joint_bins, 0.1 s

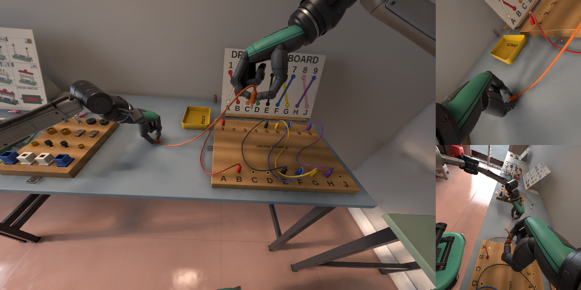R joints 122 60 -80 99 129 -81 -12, 480 -150 1026, -27 13 -95, 45 89 0, 2, tips 18 34 106, 18 57 108, 7 45 63, -10 44 55, -22 42 50. L joints 91 44 -73 93 71 -60 13, 636 109 815, 1 0 -100, -81 59 -1, 0, tips 15 -35 124, 16 -58 125, 7 -44 68, -10 -40 60, -21 -39 54. Torso joints 128. Base. Camera 215 -18 1164, 71 -18 -69, -19 -98 6

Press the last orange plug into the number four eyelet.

128 128 128 128 128 128 128 0 128 128 128 128 128 128 128 128 128 128 128 128 128 128 128 129 128 129 129 129 126 128 0 128 128 128 128 128 128 128 128 127 128 128 128 128 128 128 128 128 128 128
